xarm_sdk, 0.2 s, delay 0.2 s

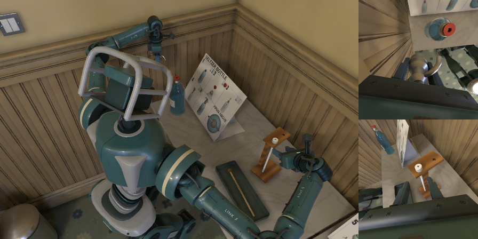R 422 -405 1041, 48 66 -58, 81 -58 0, 45. L 503 345 1084, 0 0 -100, -69 -73 1, 44. Base. Camera -302 -517 1863, 52 46 -72, 66 -75 -1
right.set_servo_cartesian([422.3, -404.6, 1041.4, -180.0, -54.8, 54.2])
right.set_gripper_position(348)
left.set_servo_cartesian([503.5, 345.0, 1083.9, 179.7, 0.0, -43.4])
left.set_gripper_position(341)
base.move(0.0, 0.0, 0.0)

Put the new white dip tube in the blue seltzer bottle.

right.set_servo_cartesian([429.7, -407.2, 1053.5, -180.4, -58.0, 54.8])
left.set_servo_cartesian([503.4, 344.9, 1085.0, 179.7, 0.0, -43.4])
left.set_gripper_position(265)
